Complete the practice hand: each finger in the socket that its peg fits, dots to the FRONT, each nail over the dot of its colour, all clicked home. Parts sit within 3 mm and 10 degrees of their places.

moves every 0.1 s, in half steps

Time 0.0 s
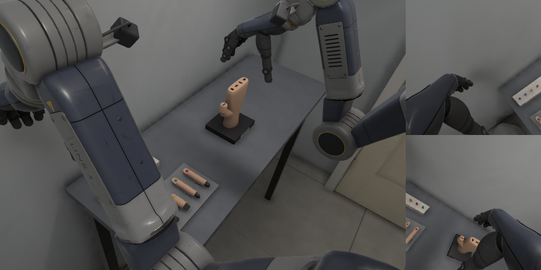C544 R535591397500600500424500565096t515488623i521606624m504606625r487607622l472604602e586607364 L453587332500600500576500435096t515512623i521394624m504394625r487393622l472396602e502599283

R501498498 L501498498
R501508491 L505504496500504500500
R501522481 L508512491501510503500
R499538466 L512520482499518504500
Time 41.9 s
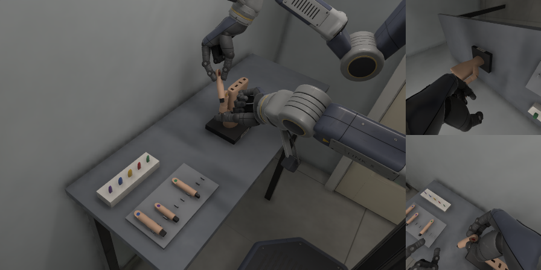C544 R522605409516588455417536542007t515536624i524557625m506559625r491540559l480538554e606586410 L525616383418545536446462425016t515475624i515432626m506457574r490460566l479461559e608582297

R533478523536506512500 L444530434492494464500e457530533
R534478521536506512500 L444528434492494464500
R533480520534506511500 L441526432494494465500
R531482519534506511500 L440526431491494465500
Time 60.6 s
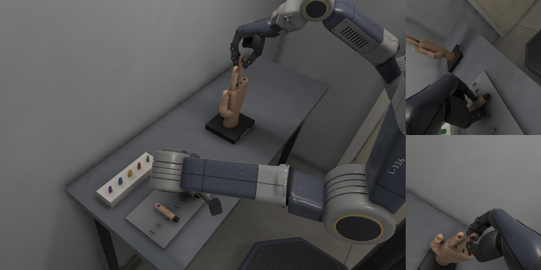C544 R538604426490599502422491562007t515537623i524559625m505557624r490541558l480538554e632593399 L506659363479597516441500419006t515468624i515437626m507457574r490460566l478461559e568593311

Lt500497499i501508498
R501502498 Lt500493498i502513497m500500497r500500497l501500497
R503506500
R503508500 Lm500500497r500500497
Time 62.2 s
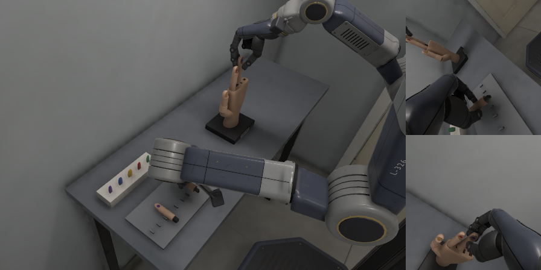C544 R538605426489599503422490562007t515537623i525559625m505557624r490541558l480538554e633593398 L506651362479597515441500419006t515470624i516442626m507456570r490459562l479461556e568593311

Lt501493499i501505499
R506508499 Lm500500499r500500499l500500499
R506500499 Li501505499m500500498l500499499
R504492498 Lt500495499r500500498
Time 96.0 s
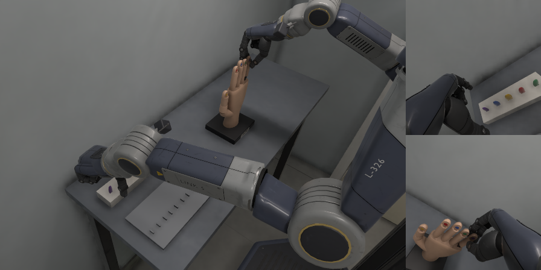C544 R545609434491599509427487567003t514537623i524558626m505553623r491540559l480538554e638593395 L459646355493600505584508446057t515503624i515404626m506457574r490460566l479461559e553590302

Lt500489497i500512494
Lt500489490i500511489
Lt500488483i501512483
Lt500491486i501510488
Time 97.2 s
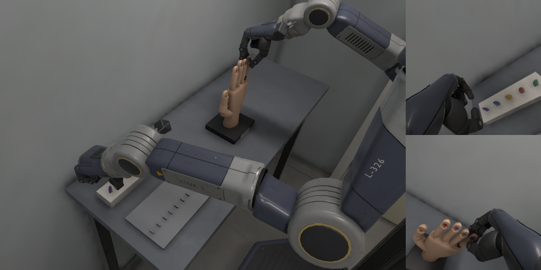C544 R545609434491599509427487567003t514537623i524558626m505553623r491540559l480538554e638593395 L459646355493600505584508446010t517473606i518437608m506457574r490460566l479461559e553590302

L503500500t500498500i500501500m500499500r499500500l500500501
L504512501t500498500i500501500m500499500l501500500
R500500500 L504526501502500501500t500499500i499498501m500500501r500500501l500500501
R502504501 L504532501t500498500
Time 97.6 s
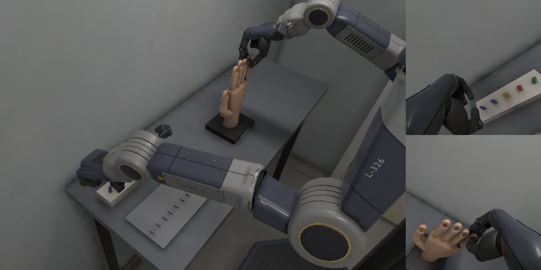C544 R544609435491599509427487567003t514537623i524558626m505553623r491540559l480538554e638593395 L460649355493600505584509446008t517471606i518438608m506456574r490460566l479461559e553591302

R503506500 L504532501
R504508501 L502528501
R503510500 L500522500
R503508500 L501512498
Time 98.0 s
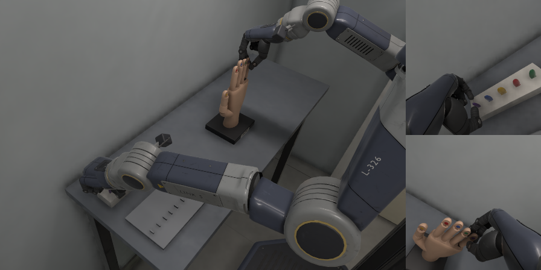C544 R544610435490599509427487567003t514537623i524558626m505553623r491540559l480538554e639593394 L460656356493600506584509446006t517469606i518437608m506456574r490460566l478461559e552590302

L503504500
hold
hold
R501508498 Lt500497500i500503500
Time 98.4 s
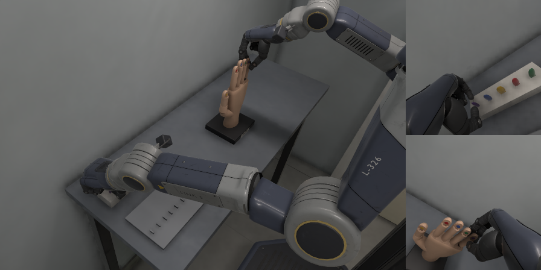C544 R544611435490599509427487567003t514537623i524558626m505553623r491540559l480538554e639593394 L460656356493600506584509446006t517469606i518437608m506456574r490460566l478461559e552590302

R501512498502500501500 Lt500495500i500505500
R504516498 Li501505500
R505518496 Li501505500
R505522496501500498500 Li501505500
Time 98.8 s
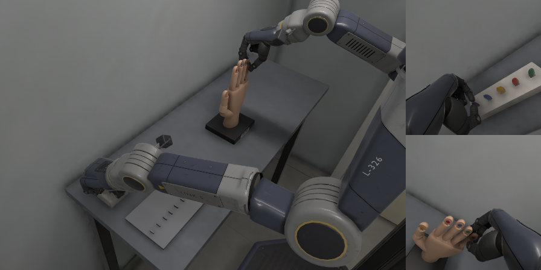C544 R544612435489599510427485567003t514537623i524558626m505553623r491540559l480538554e640593393 L460656356493600506584509446000t517464607i519443608m506457574r490460566l478461559e552590302

R504524498501500498500 Lt500499500i500505500
R505528496 Lt500498500i500505500
R505526496500500500500 Lt500497500
R505526496 Lt500496500
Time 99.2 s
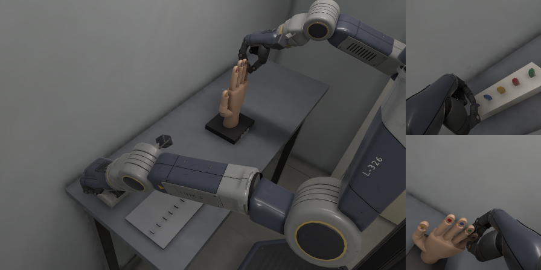C544 R544613434487598513427482566003t514537623i524558626m505553622r491540559l480538554e642593392 L460656356493600506584509446000t517462607i519448609m506457574r490460566l478461559e551590302

R505524496 L502498501t500499499i500502498
R504516498 L502490501t501498498i501504497m500500498r500500498l501500498
R501506498 L502480501t501497497i501506496m500500497r500500497
R500500500 L500474500i501505497m500500497l501500497
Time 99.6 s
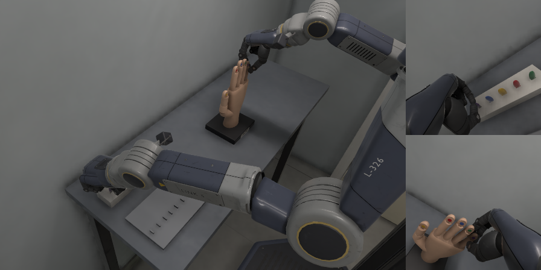C544 R545613434488599512427483566003t514537623i524558626m505553622r491540559l480538554e642593393 L460654356493600506584509446000t518462606i519448608m506457572r490460564l479461558e552590302

R502498501 L503474500t500496498m500500497r500500497
R503496500 Lm500500497r500500497l501500498
L503494500m500500497r500500497l500500498
hold
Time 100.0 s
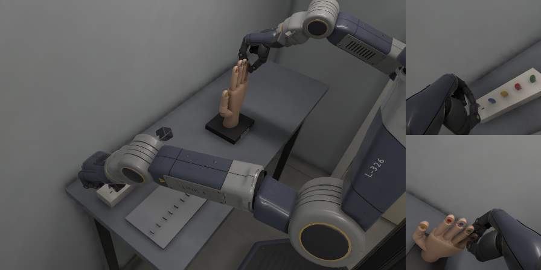C544 R545613434489599511427484566003t514537623i524558626m505553623r491540559l480538554e641593393 L460650356493600506584509446000t518462606i519449608m506456568r490460561l479461555e553591302

Lm500500497r500500497l500500498
hold
Lm500500497r500499497l500499498
R501500498t502508498i498492498m500499500 L503490500
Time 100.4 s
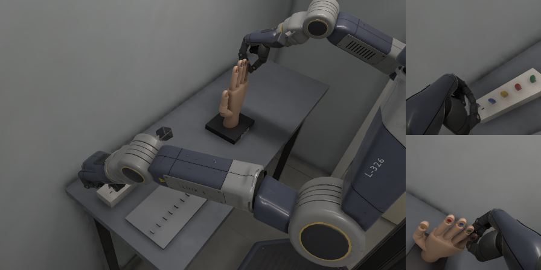C544 R545613434489599511427484566003t514537623i524558626m505553623r491540559l480538554e641593393 L460650356493600506584509446000t518462606i519449608m506456565r490460558l479460553e553591302

R500504500t500501500i500499500m500500499 L504472501
R503506500t500499500i500502500m500502500 L518460509t500495498m500499498r499499499l500499499
R503504500t500498499i500503499m500504500 L539454525502502501500
R503500500t500496500i499504500m500505501 L555454540
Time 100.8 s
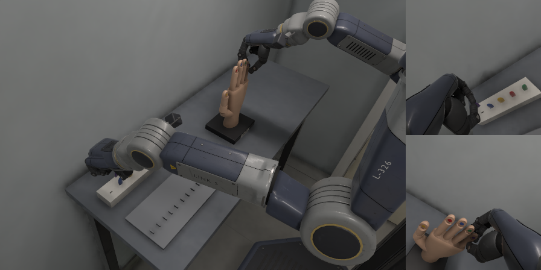C544 R544613434489599511427484566008t514535623i524561626m505554622r491540559l480538554e641593393 L466641359492599507583510446000t518462606i519449608m506455563r490459557l478459552e558592303

R501494498t500491500i500509499m500510502r500500502l500500501 L571458549500504500500t500496498i501504498m500499500r500498499
R501482498t501490501i500511499m501515502l500500503 L578462553
R503468500i500506499m501513502r499501504 L579464551503502500500
R503454500500498500500m501506501r499501504l500500503 L579464551503502500500
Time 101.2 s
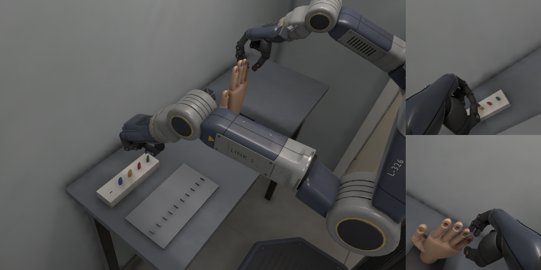C544 R545608434489599511427484566030t515525624i524571625m506570625r490540562l479538557e640593394 L482633371492599508582511444000t518462606i520449608m506455563r490457556l478459551e569593307

R503446500500494500500i500498500l500501503 L578462550500504500500
R515448514502486501500m500499500r500500502l500500501 L578462550500504500500
R531458539502476504500i500499500r500500502l500501501 L579464551
R542474547502468504500 L582464551503502500500
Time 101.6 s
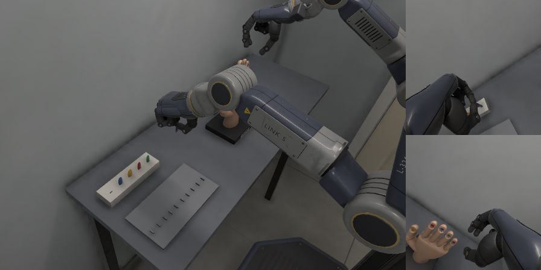C544 R548598440486598510419482555030t515524624i524569625m506569625r490540565l479539559e638593394 L499625383492599508581511443000t518462606i520449608m506455563r490457556l478459551e578593309

R548494539504466505500 L582462551502504501500
R548520519504466505500 L582462551
R545546497502466507500 L578464550503502500500
R545564484504466508500 L575464550503502500500
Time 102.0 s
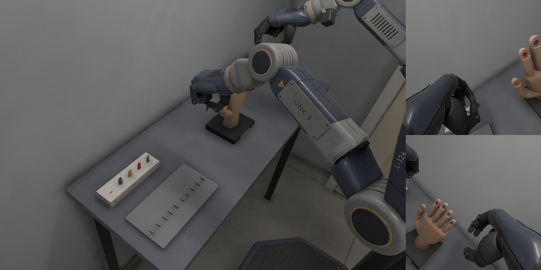C544 R557602443480598508409478535030t515524624i524569625m506569625r490540566l479539559e644592386 L515618393491599510580513441000t518462606i520449608m506455563r490457556l478459551e578593307

R544570479505466506500 L576464549500504500500
R540568478504466505500 L576462549500504500500e395496508
R534564478502470504500 L578462550t501495497l500499499e381488527
R528552484502476504500 L576468549501502498500e391480550
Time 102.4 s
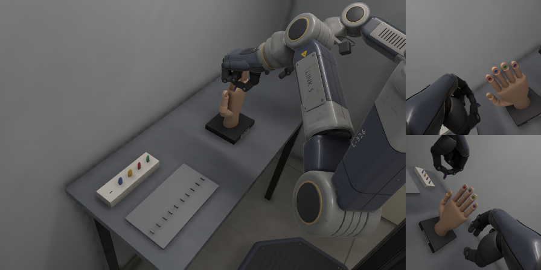C544 R566617439474596505404473511030t515524624i524569625m506569625r490540566l479539559e650589377 L532609404491599510579513440000t518462606i520449608m506455563r490457556l478458551e558592310

R523536487503482502500 L577470557501504498500
R516520489502488501500 L564478567503504500500
L543488581
L523496581
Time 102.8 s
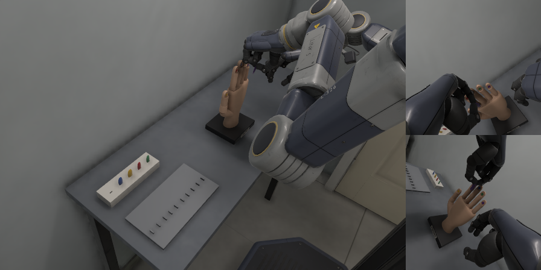C544 R569623437472596503404472502030t515524624i524569625m506569625r490540566l479539559e651588375 L546605422491599512577514438000t518462606i520449608m506455563r490457556l478458550e543586328

L512502570501502498500
L501508551
L491512531502502501500
L492510514502502501500
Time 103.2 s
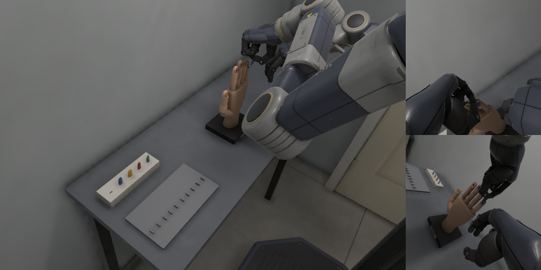C544 R569623437472596503404472502030t515524624i524569625m506569625r490540566l479539559e651588375 L545607432491599512577514438000t518462606i520449608m506455563r490457556l478458550e540581339

L496504502
R501500498
hold
hold
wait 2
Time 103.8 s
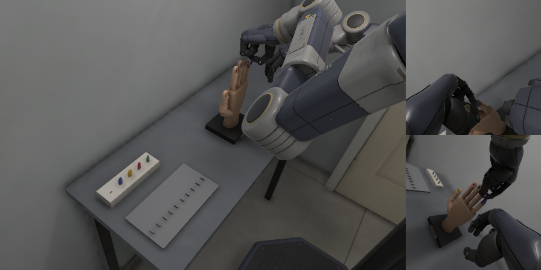C544 R569623437472596503404472502030t515524624i524569625m506569625r490540566l479539559e651588375 L545607433491599512577515437000t518462606i520449608m506455563r490457556l478458550e540581339

R501498496
hold
hold
L500500497
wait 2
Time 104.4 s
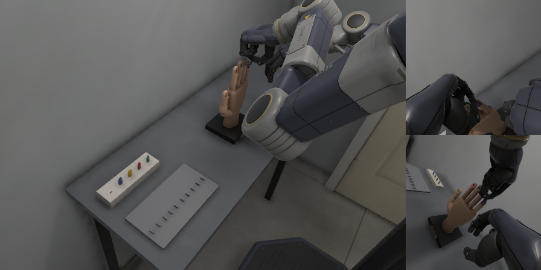C544 R569623437472596503404472502030t515524624i524569625m506569625r490540566l479539559e651588375 L545607432491599512577515437000t518462606i520449608m506455563r490457556l478458550e540581339

L498500499498498506500
L496500502494494511500
L496500502494496508500
hold
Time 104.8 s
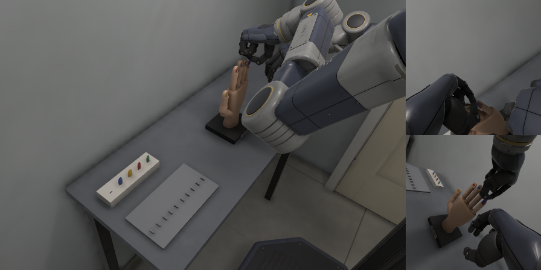C544 R569623437472596503404472502030t515524624i524569625m506569625r490540566l479539559e651588375 L544608433486599509577516439000t518462606i520449608m506455563r490457556l478458550e540580342

hold
hold
L500500497501506498500
L497502500500510497500
L497504500500506497500e491498495
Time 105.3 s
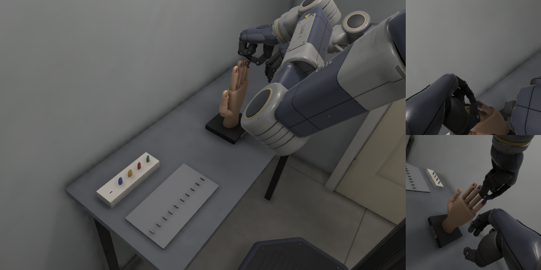C544 R569623437472596503404472502030t515524624i524569625m506569625r490540566l479539559e651588375 L544608433487599509575515436000t518462606i520449608m506455563r490457556l478458550e540580340

L500504500
L501504498501494498500
L502504497501490498500
L502504497503488500500
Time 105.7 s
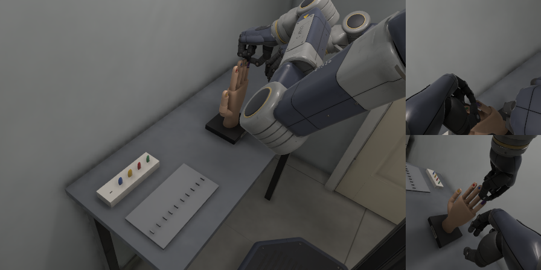C544 R569623437472596503404472502030t515524624i524569625m506569625r490540566l479539559e651588375 L544609433488599509577515438000t518462606i520449608m506455563r490457556l478458550e540580341

L502502497503488500500
L501500498500492500500
L501500498
hold
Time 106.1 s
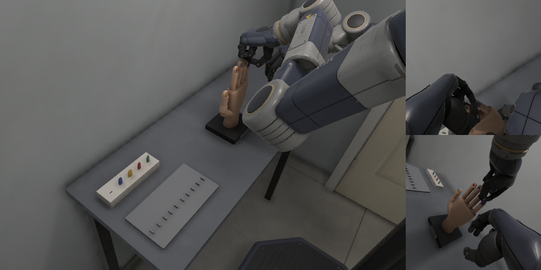C544 R569623437472596503404472502030t515524624i524569625m506569625r490540566l479539559e651588375 L544609433488599509581515443000t518462606i520449608m506455563r490457556l478458550e541580342

hold
L500498497t500496498
L498498499t500499499i500501499
Lt500501500i500499500
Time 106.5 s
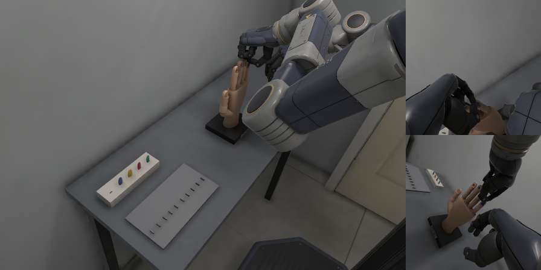C544 R569623437472596503404472502030t515524624i524569625m506569625r490540566l479539559e651588375 L544610433488599509581515443000t518462606i520449608m506455563r490457556l478458550e541580342

Lt500502500i500498500
Lt500504500i500497500
Lt500503500i500497500
Lt500501500
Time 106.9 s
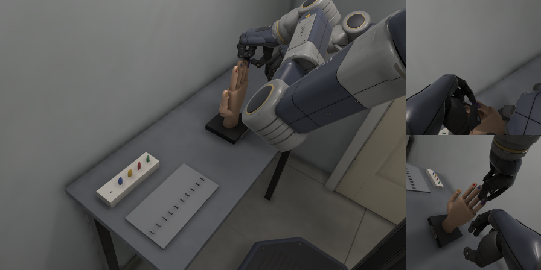C544 R569623437472596503404472502030t515524624i524569625m506569625r490540566l479539559e651588375 L543610433488599509581515443000t518465606i519445608m506455563r490457556l478458550e541580342

Lt500498500i499497500m500501504r500501502l500501501
Lt500499500i499497500m500501506r500502506l501502505
Lt500504501i499493500m500500506r500501504l500502504
Lm500500506r500503504l501502506
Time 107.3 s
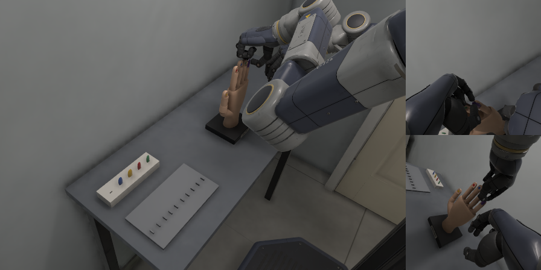C544 R569623437472596503404472502030t515524624i524569625m506569625r490540566l479539559e651588375 L543609433488599509581515443001t518465606i518441608m506456568r490458560l478460554e541580342

L500498497t500504500m500501505r500502504
Lm500501504l501501504
L501496498
L502496497r500500502
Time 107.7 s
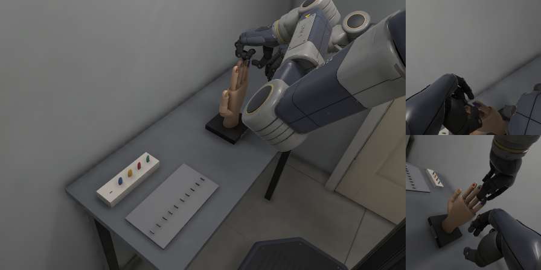C544 R569623437472596503404472502030t515524624i524569625m506569625r490540566l479539559e651588375 L543609433488599509581515443007t517469606i518437608m506457574r490460564l479461559e540579342

L502490497
L501484496r500499501
L504484495r500499501
L510490490
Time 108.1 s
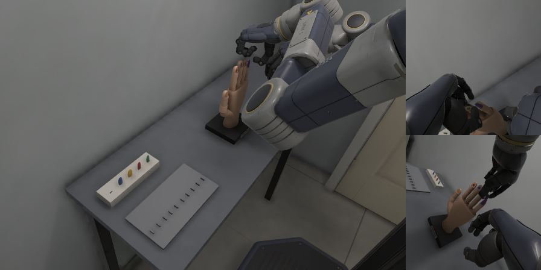C544 R569623437472596503404472502030t515524624i524569625m506569625r490540566l479539559e651588375 L544607433488599509581515443007t517469606i518437608m506457574r490460566l479461559e540579343

L517496488
L519498489
L515500491
L506500495
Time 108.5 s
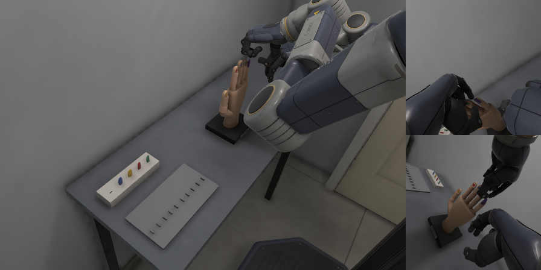C544 R569623437472596503404472502030t515524624i524569625m506569625r490540566l479539559e651588375 L547606431488599509581515443007t517469606i518437608m506457574r490460566l479461559e541580342

hold
hold
L500500497
L498502496
L498506496501498498500
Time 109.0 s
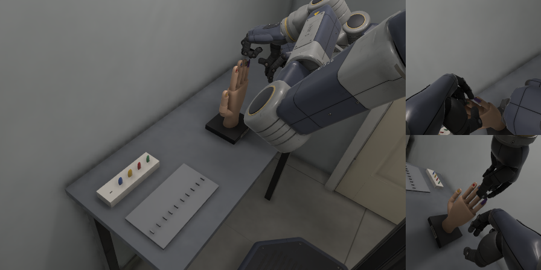C544 R569623437472596503404472502030t515524624i524569625m506569625r490540566l479539559e651588375 L547607431488599509581515443007t517469606i518437608m506457574r490460566l479461559e541580342

L500508497
L500508497500500500500
L500508497
L500510497i499500500
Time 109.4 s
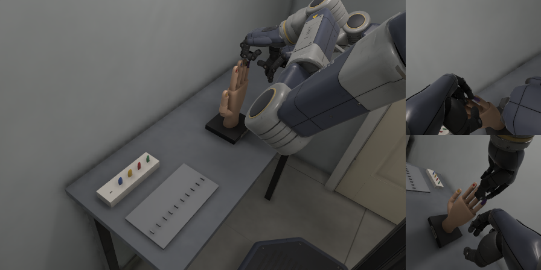C544 R569623437472596503404472502030t515524624i524569625m506569625r490540566l479539559e651588375 L547608431488599509581515443007t517469606i518437608m506457574r490460566l479461559e542581341

L501508498
hold
hold
L500504497
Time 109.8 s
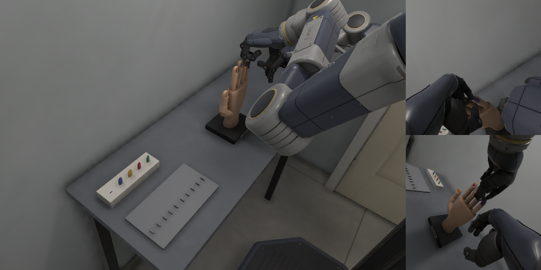C544 R569623437472596503404472502030t515524624i524569625m506569625r490540566l479539559e651588375 L547609431488599510581515443006t517469606i518438606m506457574r490460566l479461559e542581341

L500496497i499499502
L500488497
L499478489
L500470474e490500490
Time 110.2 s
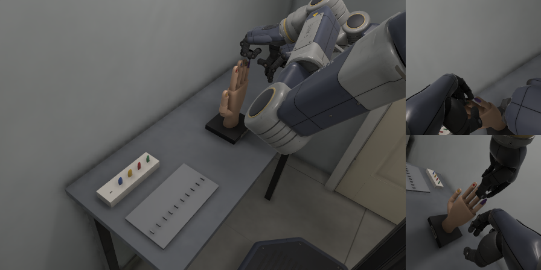C544 R569623437472596503404472502030t515524624i524569625m506569625r490540566l479539559e651588375 L546606430488599509581515443007t518469606i518437609m506457574r490460566l479461559e542581341

L497478445501498498500i500500499e494514462
L491494420500498497500
L470508414
L450520421500500497500
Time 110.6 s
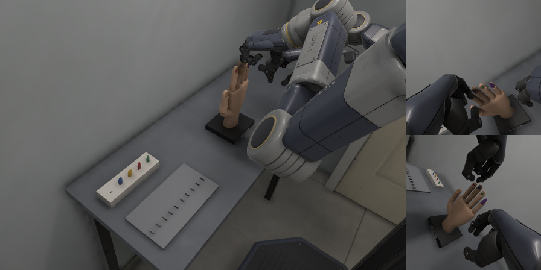C544 R569623437472596503404472502030t515524624i524569625m506569625r490540566l479539559e651588375 L543604416490599509582514444007t518469606i518437608m506457574r490460566l479461559e543586328

L435530440
L424536454500498497500
R500500500 L418540459e552514442
L418542459e557510456
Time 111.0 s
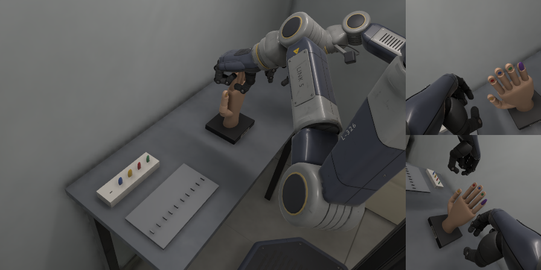C544 R569623437472596503404472502030t515524624i524569625m506569625r490540566l479539559e651588375 L527612404492599509582512444007t518469606i518437608m506456574r490460566l479461559e554591310

L418542459501498498500
L418542459
L418544459501498498500
L416544458
